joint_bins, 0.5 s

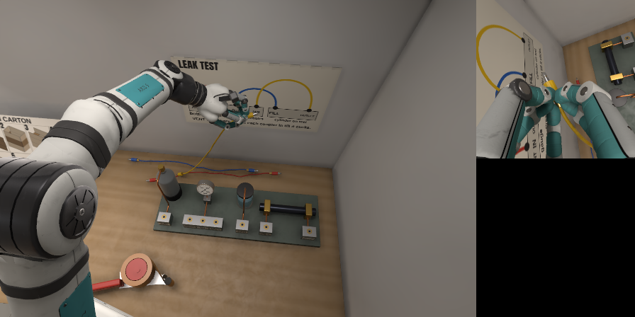R joints -14 29 89 -56 57 -80, 730 -16 460, 42 -61 -67, -37 56 -74, 10, tips 0 -12 144, 9 -4 143, 10 9 144, -10 9 145, -9 -4 143. Torso joints 808. Base. Camera 235 -199 1069, 49 19 -85, 37 -93 0

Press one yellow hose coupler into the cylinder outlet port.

128 128 128 128 128 127 0 128 128 128 128 128 128 128 128 128 128 128 128 128 128 128 163 128 128 128
